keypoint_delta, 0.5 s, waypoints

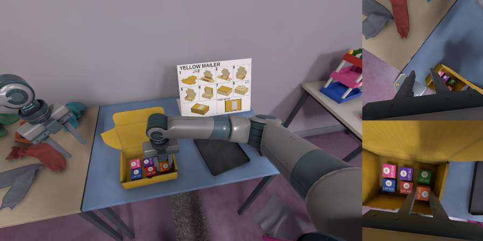R -73 685 373, 1 100 0, 97 0 23, 42. L -378 521 357, 14 99 3, 52 -10 85, 50. Base. Camera 1513, 0 73 69, 100 0 0

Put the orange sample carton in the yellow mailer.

R499523501486501496513501502 L500500500 B500500500
